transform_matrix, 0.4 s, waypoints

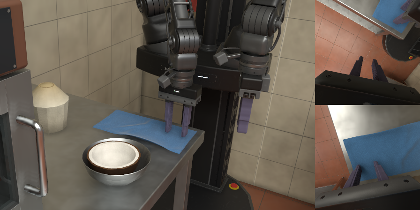R 424 75 19, 0 0 -100, 1 -100 0, 40. L 460 266 106, 0 0 -100, -97 -26 0, 29. Camera 1314 420 532, -83 -38 -42, -44 90 6
right matrix: 1.000 0.009 -0.002 0.424 0.009 -1.000 -0.002 0.075 -0.002 0.002 -1.000 0.019; gripper: 0.040
left matrix: 0.258 -0.966 0.002 0.460 -0.966 -0.258 0.001 0.266 -0.001 -0.002 -1.000 0.106; gripper: 0.029

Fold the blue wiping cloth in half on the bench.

right matrix: 0.957 0.292 -0.001 0.419 0.292 -0.957 -0.003 0.040 -0.002 0.003 -1.000 0.039; gripper: 0.027
left matrix: 0.272 -0.962 0.000 0.442 -0.962 -0.272 -0.004 0.235 0.004 0.002 -1.000 0.096; gripper: 0.026
